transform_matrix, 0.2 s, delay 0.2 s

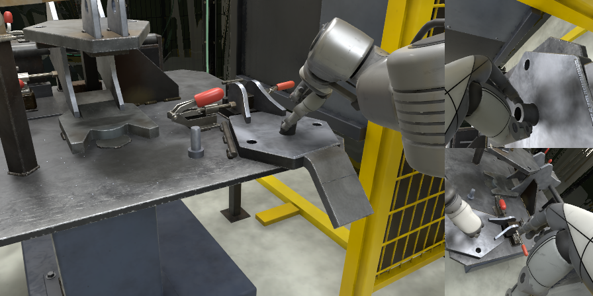R 449 -339 327, 0 0 -100, 100 0 0, 104, tips 9 -10 133, 25 112 135, 7 113 135, -11 113 131. L 628 -233 50, 55 -12 -83, 22 98 0, 15, tips 15 -28 134, 16 -69 135, 7 -48 68, -11 -46 60. Camera 557 543 341, 25 -87 -42, -96 -27 0
right matrix: -0.001 1.000 -0.002 0.449 1.000 0.001 0.001 -0.339 0.001 -0.002 -1.000 0.327; gripper: 0.104; thumb: 0.009 -0.010 0.133; index: 0.025 0.112 0.135; middle: 0.007 0.113 0.135; ring: -0.011 0.113 0.131
left matrix: -0.806 0.218 0.551 0.628 0.180 0.976 -0.123 -0.233 -0.564 0.000 -0.826 0.050; gripper: 0.015; thumb: 0.015 -0.028 0.134; index: 0.016 -0.069 0.135; middle: 0.007 -0.048 0.068; ring: -0.011 -0.046 0.060

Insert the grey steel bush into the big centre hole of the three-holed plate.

right matrix: -0.001 1.000 -0.001 0.449 1.000 0.001 0.001 -0.339 0.001 -0.001 -1.000 0.327
left matrix: -0.806 0.218 0.550 0.627 0.180 0.976 -0.123 -0.233 -0.564 0.000 -0.826 0.039; gripper: 0.000; thumb: 0.015 -0.041 0.131; index: 0.018 -0.056 0.131; middle: 0.007 -0.048 0.067
